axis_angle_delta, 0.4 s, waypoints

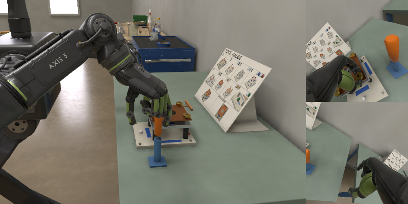R 394 -402 247, 1 0 -100, 97 -26 1, 41, tips 15 9 124, 15 85 126, 7 44 74, -10 40 66, -22 39 60. L 460 -92 121, 0 0 -100, -100 0 0, 21, tips 14 -27 124, 23 -63 125, 6 -63 126, -10 -43 56, -22 -42 51. Base. Camera 318 -952 517, 14 92 -37, 99 -14 2

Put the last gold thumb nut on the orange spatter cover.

right position: 0.0 0.0 0.0; rotation: -0.94 -0.33 -0.05 0.1; gripper: 4.0; thumb: -0.1 0.0 0.0; middle: 0.0 0.0 0.0; ring: 0.0 0.0 0.0; little: 0.0 0.0 0.0
left position: 0.0 0.0 -0.2; rotation: 0.35 -0.49 0.80 0.1; gripper: 0.6; thumb: 0.2 -1.1 -0.3; index: -0.1 0.5 -0.1; middle: 0.0 0.6 -0.2; ring: 0.0 0.0 0.0; little: 0.0 0.0 0.0
base: 0.0 0.0 0.0
